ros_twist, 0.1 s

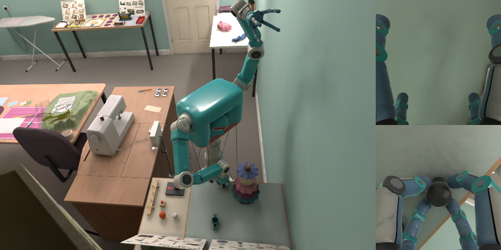R 295 -178 787, 0 0 -100, -48 88 0, 29, tips 0 -21 123, 23 0 123, 0 21 123, -22 0 123. L 309 108 1800, 98 -14 -13, -6 -89 46, 126, tips 0 73 123, 73 0 123, 0 -73 123, -73 0 123. Base. Camera 980 -837 2326, -60 39 -70, 63 77 -11

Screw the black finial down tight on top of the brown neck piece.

right_twist: {linear: {x: 0.000, y: 0.000, z: 0.000}, angular: {x: 0.00, y: 0.00, z: 0.00}}
right_gripper: {position: 0.022}
right_thumb: {thumb_x: 0.000, thumb_y: 0.000, thumb_z: 0.000}
right_index: {index_x: -0.012, index_y: 0.000, index_z: 0.000}
right_middle: {middle_x: 0.000, middle_y: 0.000, middle_z: 0.000}
right_ring: {ring_x: 0.015, ring_y: 0.000, ring_z: 0.000}
left_twist: {linear: {x: 0.000, y: 0.000, z: 0.000}, angular: {x: 0.00, y: 0.00, z: 0.00}}
left_gripper: {position: 0.126}
left_thumb: {thumb_x: 0.000, thumb_y: 0.000, thumb_z: 0.000}
left_index: {index_x: 0.000, index_y: 0.000, index_z: 0.000}
left_middle: {middle_x: 0.000, middle_y: 0.000, middle_z: 0.000}
left_ring: {ring_x: 0.000, ring_y: 0.000, ring_z: 0.000}
cmd_vel: {linear: {x: 0.000, y: 0.000}, angular: {z: 0.00}}
